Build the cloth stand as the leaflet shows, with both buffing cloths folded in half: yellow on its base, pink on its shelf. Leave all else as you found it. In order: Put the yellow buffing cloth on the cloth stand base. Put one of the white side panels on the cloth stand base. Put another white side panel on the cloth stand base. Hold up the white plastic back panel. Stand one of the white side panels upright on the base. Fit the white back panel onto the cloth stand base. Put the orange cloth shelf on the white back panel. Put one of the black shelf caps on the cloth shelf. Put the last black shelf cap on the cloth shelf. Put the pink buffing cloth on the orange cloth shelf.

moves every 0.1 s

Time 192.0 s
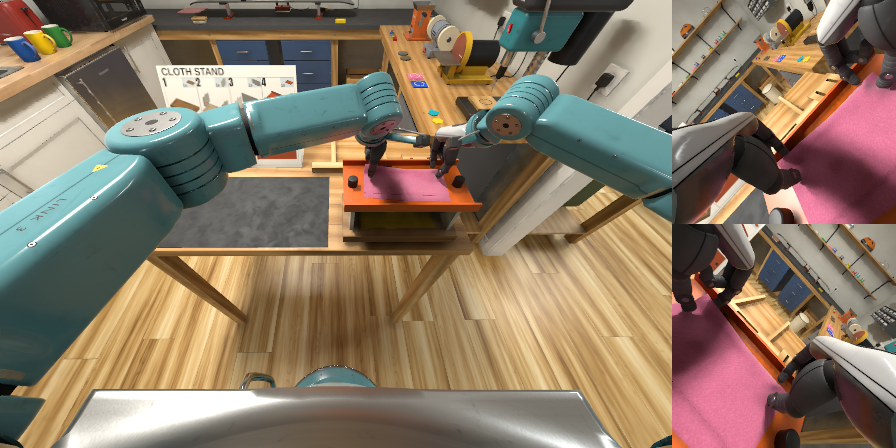C553 R563595360500600500487500599011t515529624i516565626m507543574e615553281 L522595361499600499488499401010t516471624i515435625m507457574e453547305 E500553

hold
hold
R500490500 L500489499
R501478500t500499500i500501500 L500478498t500501500i500499500
R500466498 L500466497
R499459495t500498500i500502500 L500459495t500503500i500497500e499476500
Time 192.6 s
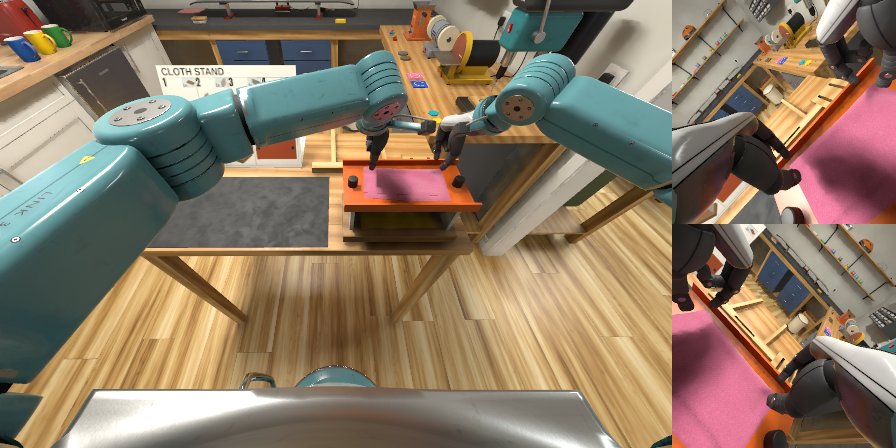C553 R563587360500600500487500599011t515528624i516566626m507543574e615550282 L522586360499600499488499401011t515472624i515435625m506457574e453543305 E500553

R499458486t500492500i500507500 L501458486t500508500i500492500e496469499
R500461476t500498500i500502500 L501462476t500503500i500497500e493467498
R500466466t500494500i500506500 L500467466t500507500i500494500e491472498
R500472462t500499500i499501500 L500472460t500502500i500498500
R500478465t500493500i499507500 L500477462t500508500i500493500
